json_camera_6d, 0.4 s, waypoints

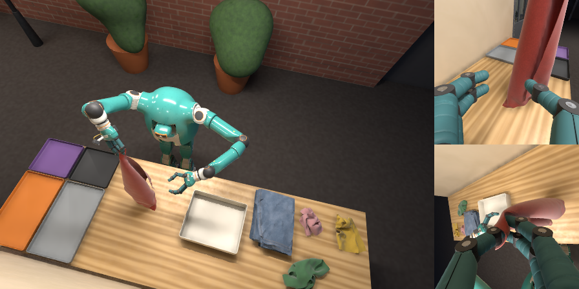R -463 42 1152, 31 81 50, -83 -3 56, 0, tips 0 -4 144, 12 4 148, -12 -1 146. L -264 237 1372, -93 34 12, -24 -83 50, 52, tips 0 35 145, 12 -34 146, -12 -34 147. Base. Camera 2483, 5 -48 -87
{"right": {"position": [-0.463, 0.042, 1.152], "rotation": [-0.464, 0.588, -0.663, -0.831, -0.029, 0.556], "gripper": 0.000, "thumb": [0.000, -0.004, 0.144], "index": [0.012, 0.004, 0.148], "middle": [-0.012, -0.001, 0.146]}, "left": {"position": [-0.264, 0.237, 1.372], "rotation": [-0.274, -0.432, -0.859, -0.243, -0.833, 0.497], "gripper": 0.052, "thumb": [0.000, 0.035, 0.145], "index": [0.012, -0.034, 0.146], "middle": [-0.012, -0.034, 0.147]}, "base": [0.000, 0.000, 0.000]}

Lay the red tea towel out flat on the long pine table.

{"right": {"position": [-0.460, 0.039, 1.153], "rotation": [-0.752, 0.561, -0.346, -0.558, -0.261, 0.788], "gripper": 0.000, "thumb": [0.000, 0.020, 0.129], "index": [0.012, -0.021, 0.134], "middle": [-0.012, -0.020, 0.135]}, "left": {"position": [-0.261, 0.238, 1.388], "rotation": [-0.224, -0.447, -0.866, -0.209, -0.846, 0.491], "gripper": 0.053, "thumb": [0.000, 0.036, 0.145], "index": [0.012, -0.034, 0.146], "middle": [-0.012, -0.035, 0.147]}, "base": [0.000, 0.000, 0.000]}
